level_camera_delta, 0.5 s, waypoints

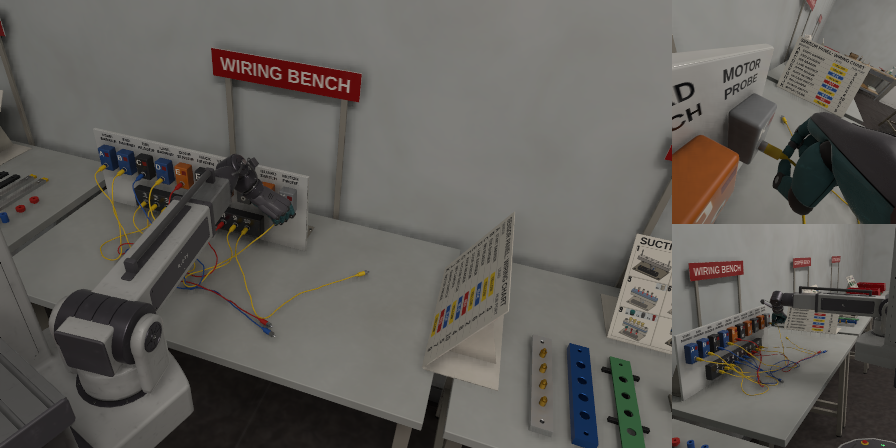R -111 887 1244, 9 95 28, 95 0 -31, 0, tips 17 39 103, 20 54 103, 7 32 70, -8 29 64, -17 31 56. Base. Camera 1047, 4 58 81, 100 -6 0

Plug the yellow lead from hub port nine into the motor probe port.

R500500501499500500501t501499500i500503499m500502511r499501506l500500505 B500500500
